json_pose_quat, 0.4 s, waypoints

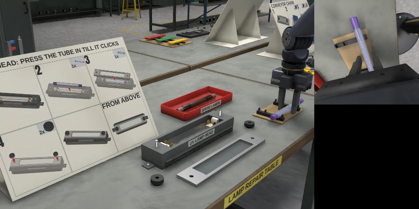R 211 -389 877, 0 0 -100, -76 65 0, 32. Base. Camera 548 700 1316, 7 -93 -37, -100 -7 0
{"arm": {"position": [0.211, -0.389, 0.877], "rotation": [0.000, -0.419, 0.908, 0.001], "gripper": 0.032}, "base": [0.000, 0.000, 0.000]}

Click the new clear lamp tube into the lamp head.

{"arm": {"position": [0.210, -0.388, 0.876], "gripper": 0.027}}
